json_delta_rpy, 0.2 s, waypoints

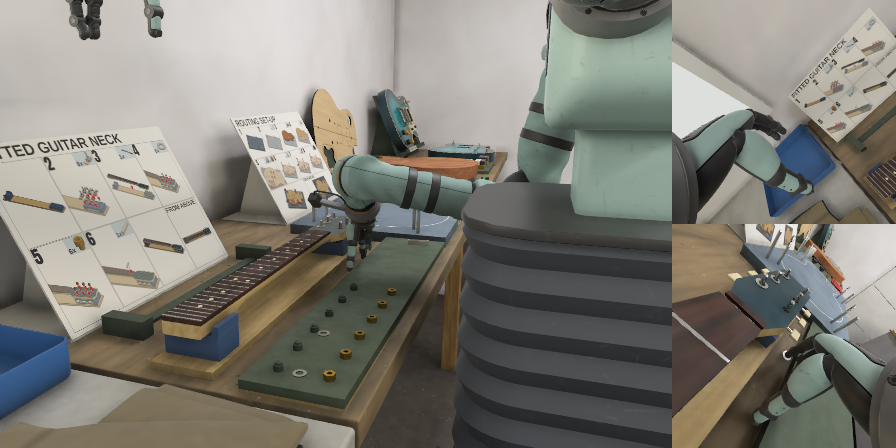R 389 -236 -3, 9 5 -99, 0 -100 -5, 56, tips 12 -7 104, 13 86 105, 5 37 62. L 501 255 389, 0 0 -100, -100 0 0, 70, tips 12 2 105, 18 -80 105, 3 -81 105. Base. Camera 77 774 329, 32 -92 -24, -94 -33 0

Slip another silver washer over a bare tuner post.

{"right": {"position": {"x": 0.3, "y": 2.1, "z": -0.2}, "rotation": {"roll": -0.4, "pitch": 0.7, "yaw": -0.6}, "thumb": {"thumb_x": 0.1, "thumb_y": 0.8, "thumb_z": 0.7}, "index": {"index_x": 0.1, "index_y": -0.5, "index_z": 0.2}, "middle": {"middle_x": 0.0, "middle_y": -0.1, "middle_z": -0.4}}, "left": {"position": {"x": 0.2, "y": 0.0, "z": -0.1}, "rotation": {"roll": -0.3, "pitch": 0.2, "yaw": 0.1}, "thumb": {"thumb_x": 0.1, "thumb_y": -1.0, "thumb_z": 0.1}, "index": {"index_x": 0.0, "index_y": -0.1, "index_z": 0.0}, "middle": {"middle_x": 0.0, "middle_y": -0.2, "middle_z": 0.0}}, "base": {"forward": 0.4, "left": 0.4, "turn_left": 0.0}}
